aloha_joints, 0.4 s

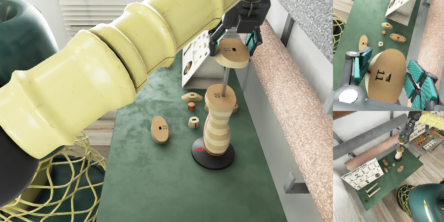R joints 123 33 84 90 135 85 -43, 697 1 387, -10 39 -92, 97 23 0, 75. Torso joints 405. Base. Camera 678 -607 698, -16 73 -66, 98 22 1
[2.152, 0.573, 1.472, 1.578, 2.351, 1.481, -0.750, 0.67, 0.405, 0.000, 0.000, 0.000]

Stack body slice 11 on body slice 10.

[2.140, 0.567, 1.469, 1.607, 2.345, 1.443, -0.732, 0.55, 0.405, 0.000, 0.000, 0.000]
